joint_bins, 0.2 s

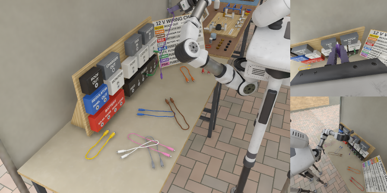R joints -38 121 49 108 107 100 109, 706 -164 540, 87 -1 -49, -1 -100 0, 12. Torso joints 656. Base. Camera 145 1166 1051, 39 -69 -61, -88 -46 -4

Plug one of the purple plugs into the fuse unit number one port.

128 129 127 126 128 128 129 1 128 128 128 128
